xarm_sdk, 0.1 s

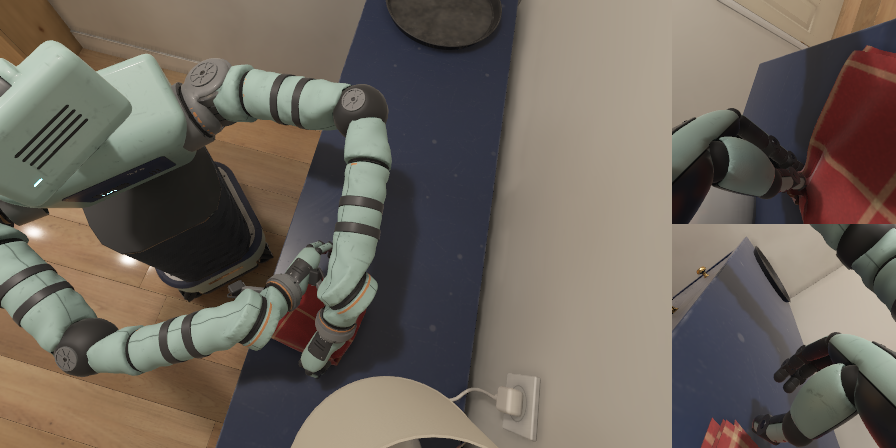R 500 260 838, 0 40 -91, -43 83 36, 34, tips 13 16 104, 18 63 105, 3 62 105. L 662 177 822, 27 7 -96, -39 92 -5, 0, tips 13 -33 105, 19 -42 106, 4 -37 104. Camera 645 183 1525, -27 20 -94, 50 87 4
right.set_servo_cartesian([499.7, 259.8, 838.3, 158.3, 10.0, -156.4])
right.set_gripper_position(361)
right.move_thumb(12.9, 15.7, 104.3)
right.move_index(17.9, 62.7, 104.8)
right.move_middle(3.1, 62.3, 105.0)
left.set_servo_cartesian([661.7, 177.1, 821.7, -177.1, 16.0, -156.1])
left.set_gripper_position(0)
left.move_thumb(13.4, -32.9, 105.3)
left.move_index(18.6, -42.2, 105.6)
left.move_middle(3.6, -37.1, 104.3)

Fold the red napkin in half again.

right.set_servo_cartesian([499.6, 260.1, 834.0, 158.2, 10.2, -156.5])
right.set_gripper_position(366)
right.move_thumb(13.0, 15.1, 104.3)
right.move_index(18.0, 62.7, 104.8)
right.move_middle(3.1, 62.5, 105.1)
left.set_servo_cartesian([661.6, 177.3, 821.9, -177.1, 16.0, -156.1])
left.move_thumb(19.5, -76.4, 75.7)
left.move_index(13.1, -12.0, 86.5)
left.move_middle(4.9, -24.8, 95.8)
